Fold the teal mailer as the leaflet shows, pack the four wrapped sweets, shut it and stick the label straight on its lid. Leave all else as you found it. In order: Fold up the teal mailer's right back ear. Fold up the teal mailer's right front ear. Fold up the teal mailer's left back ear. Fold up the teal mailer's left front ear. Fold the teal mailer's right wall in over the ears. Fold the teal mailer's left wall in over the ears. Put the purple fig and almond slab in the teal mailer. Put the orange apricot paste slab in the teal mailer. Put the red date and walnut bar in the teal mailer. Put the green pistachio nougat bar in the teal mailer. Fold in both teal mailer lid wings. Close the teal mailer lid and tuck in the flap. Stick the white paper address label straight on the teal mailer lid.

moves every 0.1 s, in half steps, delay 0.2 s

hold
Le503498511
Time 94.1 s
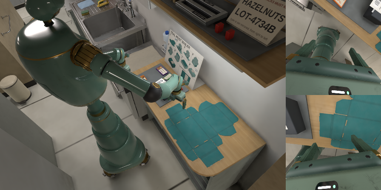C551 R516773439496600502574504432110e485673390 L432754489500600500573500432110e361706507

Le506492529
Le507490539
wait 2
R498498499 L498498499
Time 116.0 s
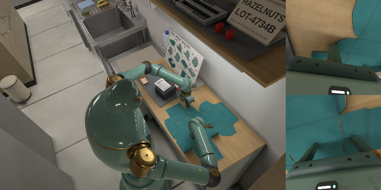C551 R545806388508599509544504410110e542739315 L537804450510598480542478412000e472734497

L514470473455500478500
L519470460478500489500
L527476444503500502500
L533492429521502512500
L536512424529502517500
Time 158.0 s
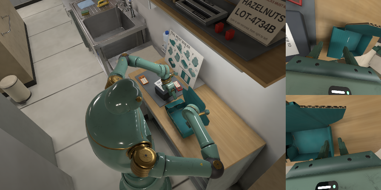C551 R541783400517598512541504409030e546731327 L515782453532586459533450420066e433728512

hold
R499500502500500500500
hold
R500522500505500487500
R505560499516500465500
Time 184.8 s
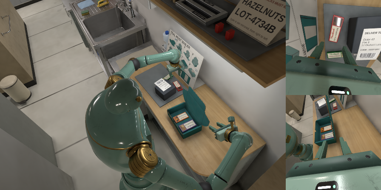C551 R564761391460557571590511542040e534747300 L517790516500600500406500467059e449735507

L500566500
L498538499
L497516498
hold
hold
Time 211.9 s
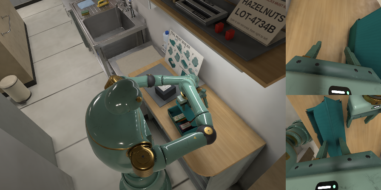C551 R531768424498600498593502537040e543717354 L555798435524576440407500463075e474754481

R468546490519500456500 L495500497
R474550489522500448500
R478550489522500448500
R484548492521500454504
R487536495514498469500
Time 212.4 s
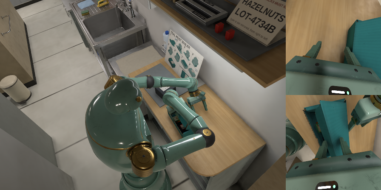C551 R524779422534593512587463534040e541723356 L553798433525576441407501463075e472754482

R493518496506498485500
R498506499500500496495
hold
hold
hold
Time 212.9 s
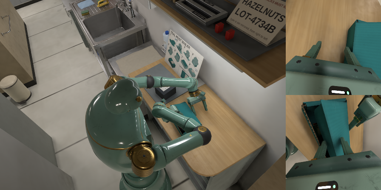C551 R522784422552583520577444530042e539725359 L553798433525576441407501463075e472754482

hold
R490506494490500524500e507512481 L503500499
R481510489481500547500e511518469 L502496508500502500475
R484514488477500558504e511520467 L483472541
R490516494477500558500e505520475 L461448577500500500477
R493516500477500558497e499522483 L445440593
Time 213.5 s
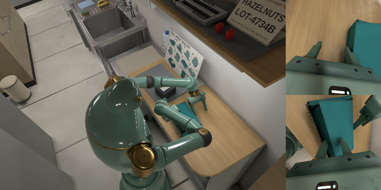C551 R519786420533593512587464534041e540728354 L553798434524576440407501464050e471754484

R495514501479500555500e495522492 L440446592500500500492
R498512499480500549500 L435452594
R499510497484500539500 L428456592499498502500
R495504497491502523500 L424460588497486510500
R488504493 L425464579494472518507
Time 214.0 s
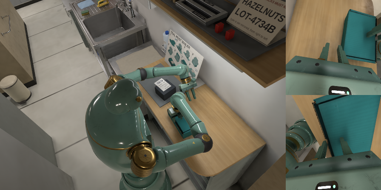C551 R517790419485599493592517536042e540732353 L538784458525577441407502463026e454745501

R488506493499500502500 L428470569491452527500
R493504496 L427474564488436532513
R495486497499500497500 L426478561487428537500
R499470495506500494490 L426478561486428538507
R517468487526502499500 L425478560486428538500
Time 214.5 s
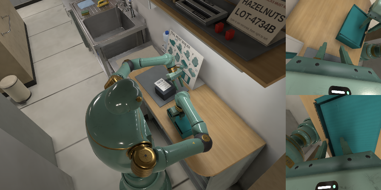C551 R515790418479597490591523535042e540731353 L519775476532579447431481430042e431731512

R532476477547504507491 L426478558487428537508
R540482473558504512500 L425478555487428537500
R541482474561504511490e480580362 L424478557487428537508
R540480475561504511500 L422478560487430537500
R540478475561504511494 L427484559488432535503
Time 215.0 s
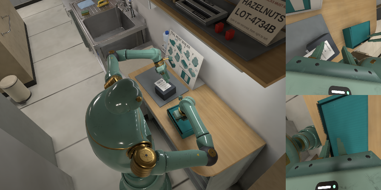C551 R521783415475594524591514539013e541742326 L501768489535585461498459409065e410709513

R543476475561504511500 L443512545490446529500
R542480476557504511500 L461540530493464519500
R528488484536504505500 L479536515498482511500
L492514505500494504500
R500498500503500499500 L497502501
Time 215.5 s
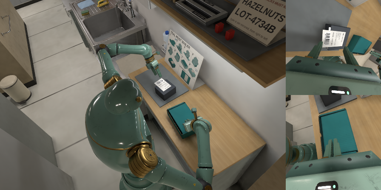C551 R532778410469567567592502540005e529755301 L489770501531590470551457425068e404698510

R500500500
hold
hold
hold
L510538487
L520574475
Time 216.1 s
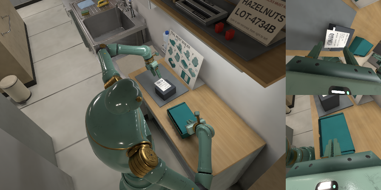C551 R532777410469565569592500540005e529755301 L489770501530590470552458425068e404698510

L523578474500498500500
L518556481
L510532487
L503510495
L501486498
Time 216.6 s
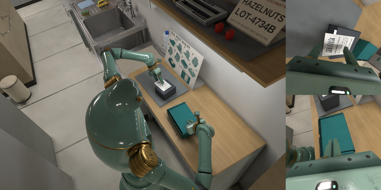C551 R532777410469565569592500540005e529755301 L493785496530590470552458426068e409709513

L502470497
L503468495
L505478496
L504490498
L500496500500500500483
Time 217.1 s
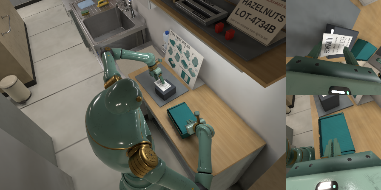C551 R532777410469565569592500540005e529755301 L494781495530591470552458426068e408707512

L494500506
L490500513500500500466
L491500511
L497498505500500500483
L498498503
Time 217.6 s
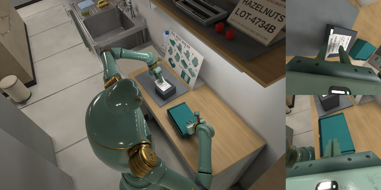C551 R532777410469565569592500540005e529755301 L493780497530591470552458426034e408706512

L496496502
hold
hold
hold
L500498500500500500483
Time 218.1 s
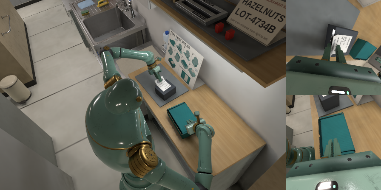C551 R532777410469565569592500540005e529755301 L492780497530591470552458426017e407705512

hold
hold
hold
hold
hold
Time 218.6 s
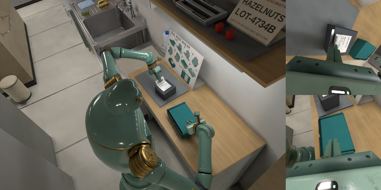C551 R532777410469565569592500540005e529755301 L493780497530590470552458426000e407705512

hold
hold
L498500499
L497492501
L496476502
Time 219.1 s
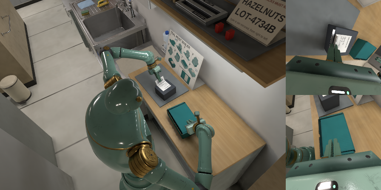C551 R532777410469565569592500540005e529755301 L492780497530591470552458426000e407705512

L502444497
L513408482
L523402462500512500500
L526430441500534500500
L527464423498554499500
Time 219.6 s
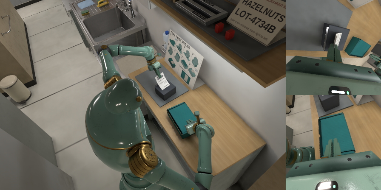C551 R532777410469565569592500540005e529755301 L494766495530591470552458425000e406701511

L528490410497566501500
L530500404499574502500
L532500403500576500500
L530498404500576500500
L527498404500576500500
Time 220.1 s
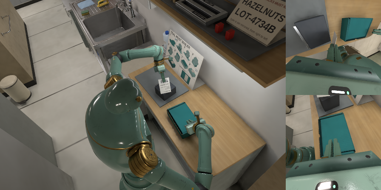C551 R532777410469565569592500540005e529755301 L498759472508590458500458409000e428725513

L526498406500574500500
L530498406500574500500
L532500407500574500500
L531500409500574500500e616478455
L531502409500572500500e611460450
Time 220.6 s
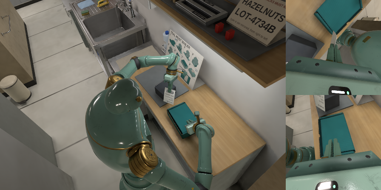C551 R532777410469565569592500540005e529755301 L504759450479590463442458430000e460731505

L531502409498568499500e606460440
L535506402498552499500e596472429
L541516392
L535518411499506497500
L516510454
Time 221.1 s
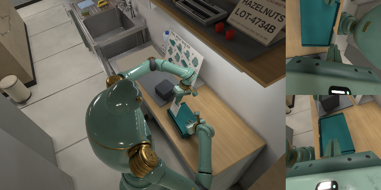C551 R532777410469565569592500540005e529755301 L513761428463590478416457467000e487723488

hold
L499500502498496499500
hold
R497500498 L500512500
R493498496 L500534504498498499500
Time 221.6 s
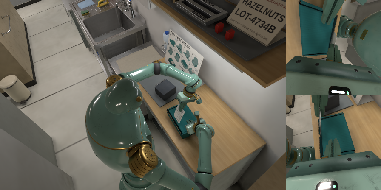C551 R532777410469565569592500540005e529755301 L515762422464590478416458467000e490724484

R493498496 L507542509
L516534512
L523524512
L526520511
R498500499 L526520511
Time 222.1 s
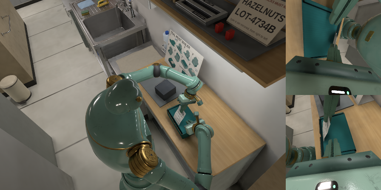C551 R531777410469565569592500540005e528755300 L518771424464590477416458467000e489730483

L524524510
R499500502 L523528509
R497502505 L520530510
R493508512 L515532509e498528485
R488516523 L512534507e496530484
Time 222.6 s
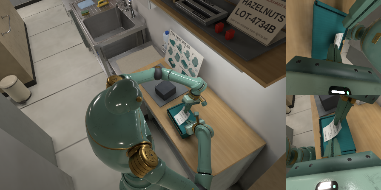C551 R531777410469565569592500540005e528755300 L525777427464590477416458467000e490733479

R485526533 L510532503e497524486
R483536541 L506526501e498516492
R483538541 L502518501
R486532536 L502510501
R487528525
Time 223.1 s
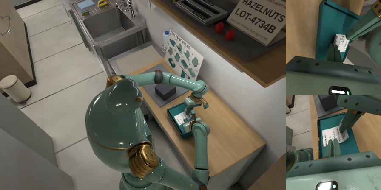C551 R528785419469565569592501540005e526760308 L527785428464590477416458467000e490739476

R491524518
R497518510
R498512503
hold
L499500497
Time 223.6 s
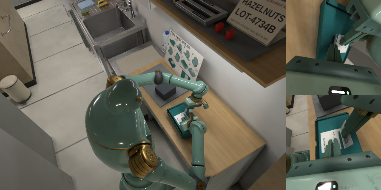C551 R526789423469564570592500540005e525763312 L527786428464591477416458466000e490739475

L499500497497500501514
hold
hold
hold
hold
hold
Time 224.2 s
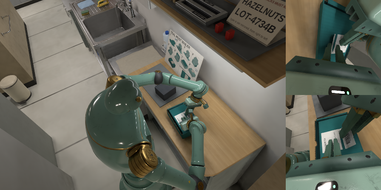C551 R526789423469564570592500540005e525763312 L527785428464590476416458467014e490739475

L508488502502500497500
L521464508503500490500
L523446523504500489500
L511444544503500490500
R501504498 L494448561504500493500
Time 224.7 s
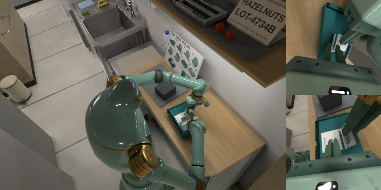C551 R526789423469564570592500540005e524763312 L530781429468592478414462466014e491737476

R500492500 L476448572
R502484508498500499532 L467444578500500500500
R510482522 L463442581e458460559
R512490523499500497540 L463444581e455452555
R506496513502500492531 L465444582e455442552
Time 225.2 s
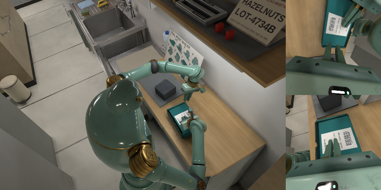C551 R526787424469565570592500540019e526762313 L526767447472594479412467465014e485726489

R501502503503500490500 L473456565
R498510499 L485478533
R498516499501500498500
R501520498
R499514497
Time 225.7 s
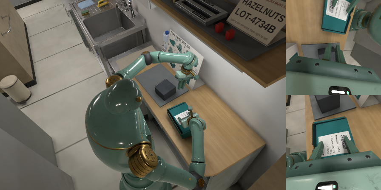C551 R528788427472565571591495540066e525763316 L520757461472594479412466465014e475716500

R499514497
R501512498495500504500
R503512499492500514500
R504510500492500514500
R500510500493500508500 L500498500
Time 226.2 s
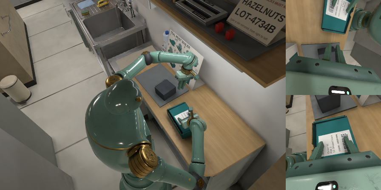C551 R527789427468564570592501540066e526763316 L520757461472594479413466465014e475716500

R498500499496500500500
R498478499499500495500e503496499
R510458476502500492500
R527450432
R540452398
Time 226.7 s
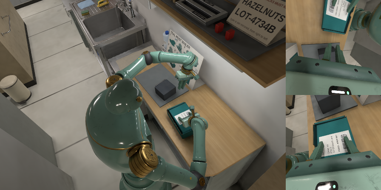C551 R528784425469565569592501540066e527761315 L520757462472594479413466465014e475716500

R545452389
R544452391
R542452395
R532464419
R516480458
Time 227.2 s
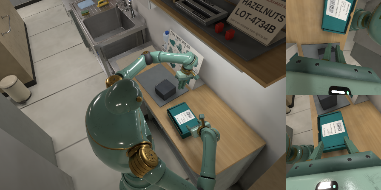C551 R539772398470565570592500540066e528749290 L520757461472594479413466465014e475716500

hold
R500500500
hold
hold
hold
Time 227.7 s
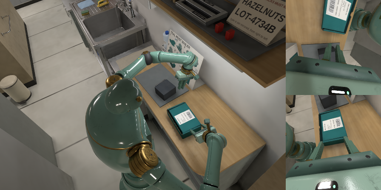C551 R542770393469565570592500540066e528746286 L520757462472594479413466465014e475716500

hold
hold
hold
hold
hold
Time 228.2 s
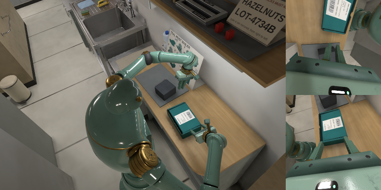C551 R542770393469565570592500540066e528746286 L520757461472594479413466465014e475716500

hold
hold
hold
hold
hold
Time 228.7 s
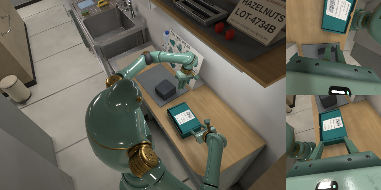C551 R542770393469565570592500540066e528746286 L520757461472594479413466465014e475716500

done
